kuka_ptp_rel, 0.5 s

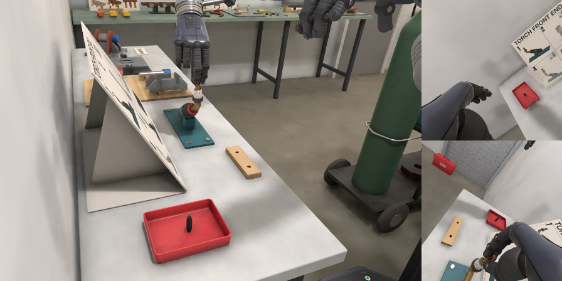R joints 45 84 -80 36 121 -90 -89, 588 -333 174, 2 8 -100, 17 98 9, 2, tips 15 38 124, 23 54 125, 7 56 125, -10 40 60, -21 40 54. L joints -44 74 23 89 -45 -116 -6, 520 31 360, 0 0 -100, -100 0 0, 96, tips 15 12 123, 21 -106 124, 4 -106 125, -13 -107 122, -28 -104 102. Torso joints 655. Base. Camera 812 355 421, -31 -81 -50, -94 33 5

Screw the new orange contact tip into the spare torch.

R: PTP_REL {A1 6.75, A2 -0.56, A3 -2.06, A4 11.59, A5 -0.04, A6 10.66, A7 12.91}
R: GRIP(0.0)
R: SET_little({little_x -0.3, little_y 1.1, little_z -0.6})
